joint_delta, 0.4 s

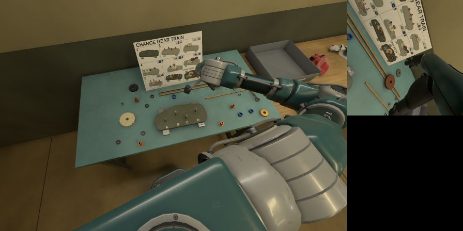R joints 7 72 -23 129 21 -81 39, 442 -365 1115, -1 -48 -88, 100 -2 1, 96, tips 15 -12 123, 24 105 124, 6 106 125, -10 40 66, -22 39 59. Torso joints 915. Base. Camera 109 -33 1616, 40 -19 -90, -43 -90 0

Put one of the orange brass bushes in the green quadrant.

R586633278497401691726500t500500500i499500500m500500500r500500500l500500500 B500500500
